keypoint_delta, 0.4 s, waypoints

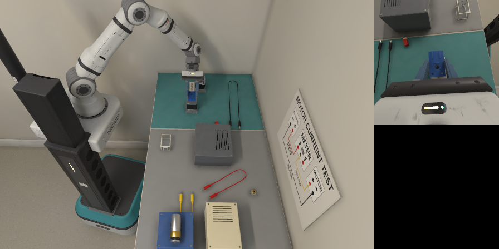R 38 936 987, 0 80 -59, -100 0 1, 39. Base. Camera 1045, 1 77 64, 100 -1 0

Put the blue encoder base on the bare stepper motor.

R500515499461499500539499499 B500500500
